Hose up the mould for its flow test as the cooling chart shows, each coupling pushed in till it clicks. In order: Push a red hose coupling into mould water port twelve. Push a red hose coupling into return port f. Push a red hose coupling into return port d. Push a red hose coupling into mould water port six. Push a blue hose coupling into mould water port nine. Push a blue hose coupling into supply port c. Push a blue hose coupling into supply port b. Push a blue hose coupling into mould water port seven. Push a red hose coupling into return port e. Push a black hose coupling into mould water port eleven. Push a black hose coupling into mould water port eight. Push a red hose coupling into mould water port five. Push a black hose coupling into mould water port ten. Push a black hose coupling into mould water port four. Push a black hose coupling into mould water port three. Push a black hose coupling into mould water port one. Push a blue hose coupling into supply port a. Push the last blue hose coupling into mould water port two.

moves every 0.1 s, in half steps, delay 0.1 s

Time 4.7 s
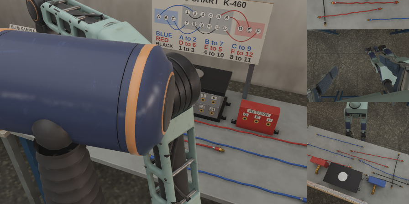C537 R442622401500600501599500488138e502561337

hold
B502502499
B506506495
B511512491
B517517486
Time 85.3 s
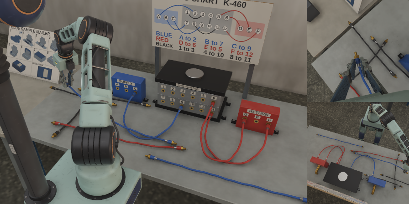C537 R394697544484596523580499560018e453594463

R626512492501552502500
R630510490500554500500
R625512490497554499500
R623516491496552497500
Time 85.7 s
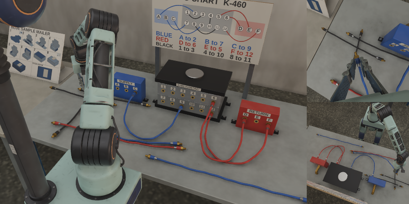C537 R421699542493596528597501524018e460585457

R626518487499554498500
R619518486499554498500
R605526486499550498500
R588536491499546498500
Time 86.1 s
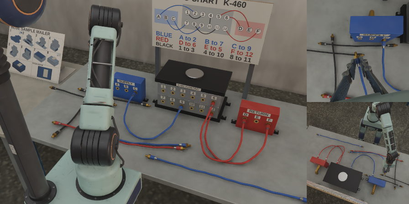C537 R447704539504596528599500484018e462582454

R554548504499538498500
R528554519499528498500
R516538532499514498500
R517516534
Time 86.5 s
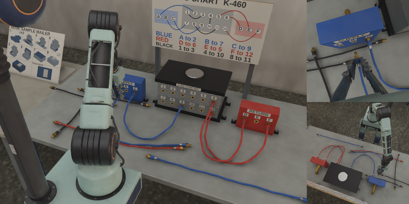C537 R455714543511596525593499463018e460589460

R513500520
hold
hold
hold
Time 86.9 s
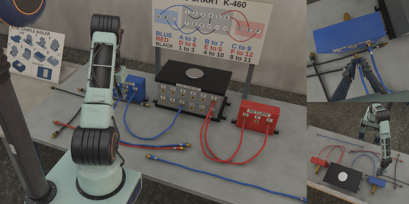C537 R457714546511596526593499463018e461591461

hold
R505498511498502501500
R508496520
R509498522
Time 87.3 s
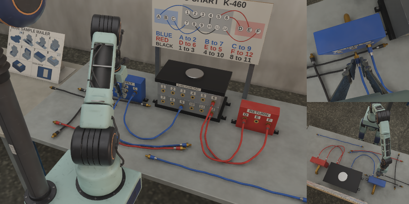C537 R458714548511596525593500462018e462593462

R507498519e512514510
R504500512
hold
hold
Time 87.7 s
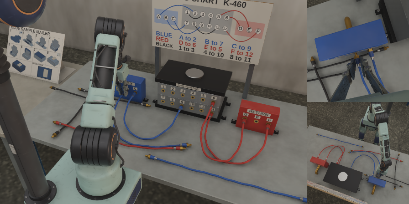C537 R459713550511596524593499462018e464595464

R506498515
R509496527
R512496532
R511496535504500500500
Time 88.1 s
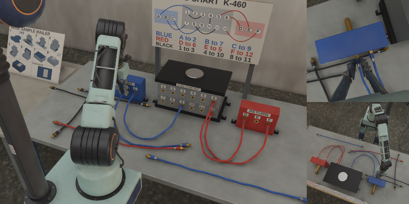C537 R459713552510597522593499462018e465597465

R511498535
R507496526
R504494516
R499494507
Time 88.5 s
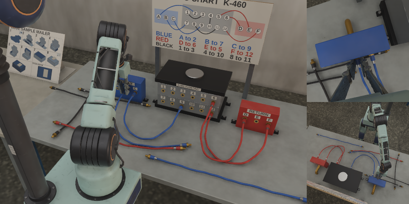C537 R460714553510597522592499462018e465598466

R498494501
R497494495
hold
R497492495
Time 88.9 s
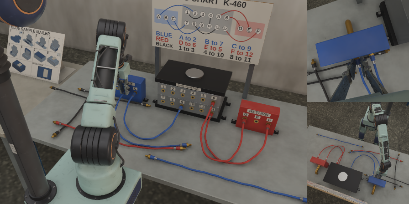C537 R460714553510596525593500462018e464596465

hold
hold
R497494495500500500515
R497494495500500500513
hold
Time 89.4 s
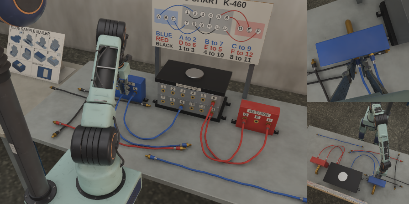C537 R460713553510596524593500462026e464596464

hold
R500502500
hold
R498486496
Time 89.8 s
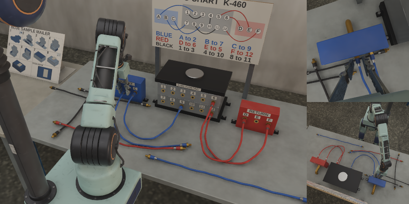C537 R459713552510596525593500462031e464596464

R497460490
R502432477500502500500
R512416462500506500500
R535428446500514500500
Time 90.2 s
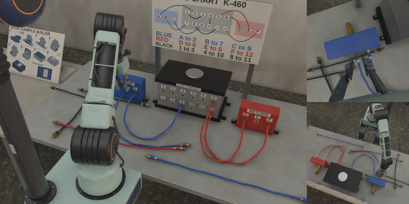C537 R460700548511596525592500460031e465586457

R570462430500526500500
R595492422497532499500
R600500419497534499500
R600500419500534500500
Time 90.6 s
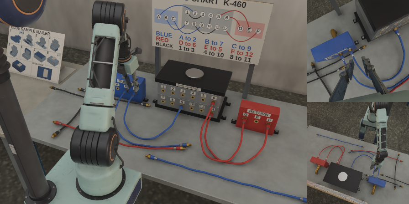C537 R478695532516596522581500442031e468575446

R598496418500534500500
R595496418497534499500e526474462
R595500418497532499500
R598504418500532500500
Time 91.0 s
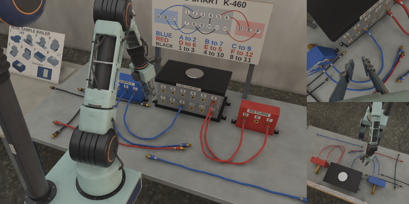C537 R499695514521596518564500423031e473569437

R600502419500534500500
R601500421497534499500
R603500420497534499500
R595506422499532498500
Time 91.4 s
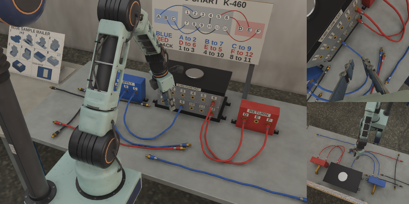C537 R520695497524596512543500410031e478566431

R594512420499530498500
R577518431500524500500
R558520450500516500500
R533516472499510498500
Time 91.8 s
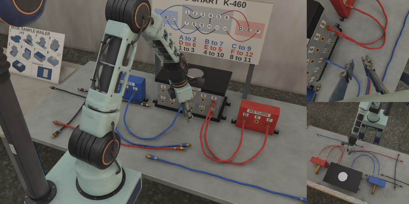C537 R537698482526596508526501403031e484566429

R512508489
hold
R500500500
hold
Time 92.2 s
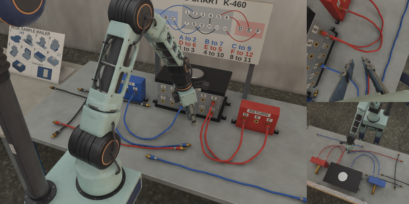C537 R539699481527596507524500403031e484567429

R497514495500502500503
R494536485500508500500
R491562473500514500500
R488584463500520500495
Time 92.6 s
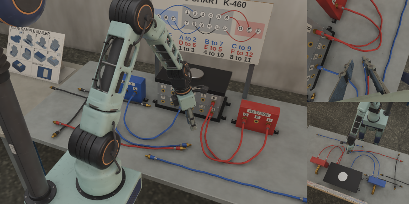C537 R538707478527596505519500402034e485569434

R487588466500518500500
R491576482500510500500
R489558492500504500500
R485538497
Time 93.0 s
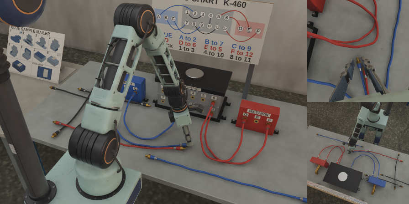C537 R535723473527596502510500400029e486578445

R476524497
R470512498
R472506499
R487502500
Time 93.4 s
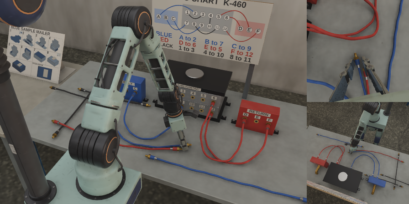C537 R530727473528596503510500400029e482579448

hold
hold
R500500500500500500490
R500500500500500500490
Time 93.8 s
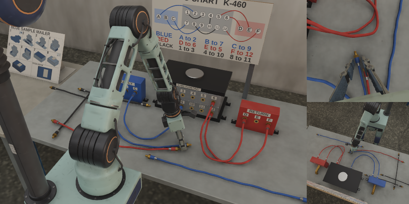C537 R529727472528596503510500400028e482579448

R500500500500500500472
hold
hold
hold
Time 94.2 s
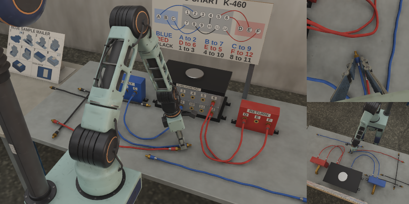C537 R529727472528596503510500400018e482579448

hold
hold
R500476500
R501446502
R498414501
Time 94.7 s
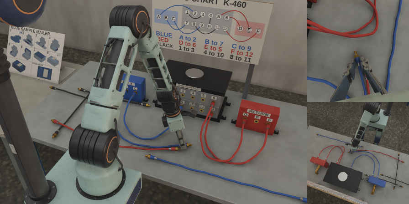C537 R530723472528596503510500400018e481576444

R496394505500498500500e481436420
R485398523498486501500e484446425
R475420542498472501500e486464446
R460450568500458500500e489484474
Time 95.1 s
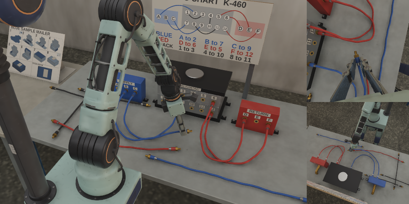C537 R527703476527596505517500401018e476564429

R448476583500450500500e496498497
R445492586500446500500e505506509
R445496585500444500500
R448496583501444502500
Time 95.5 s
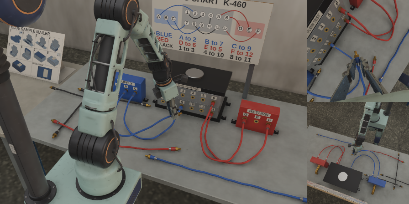C537 R516698493524596514552499415018e476565430

R448496587501444502500
R450502586501446502500
R450512582503448501500
R467548562503458501500
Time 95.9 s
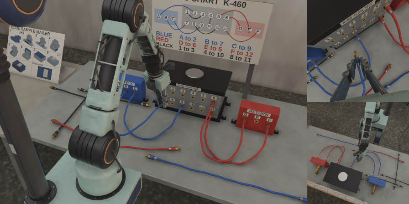C537 R505697511516596522582499443018e481570436

R483584545503468501500
R499592532501480502500
R507574526500490500500
R514540531502496499500
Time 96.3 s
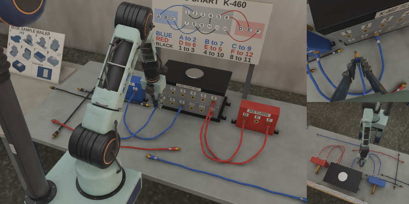C537 R502714521510596525592500462018e487581448

R514512536
R510498524
hold
hold
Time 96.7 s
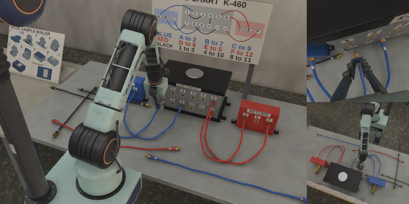C537 R505717527510596526593500463018e488585450

hold
R501500506498498501500
R505500513496498502500
R507500519496498502500
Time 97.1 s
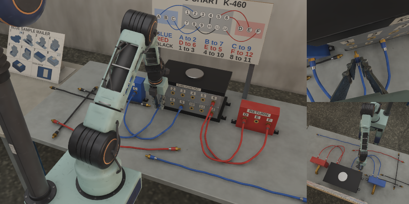C537 R505717528510596525593500464018e489586451

R507502519
R504502512
hold
R499500503
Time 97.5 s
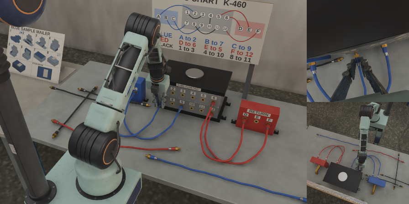C537 R506717530509597524593500464018e490588452

hold
R500500504
R503500514
R508500525
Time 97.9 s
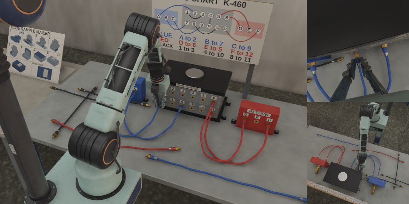C537 R506717531509597524593500464018e490588453

R512502532
R515500533
R514500531
hold
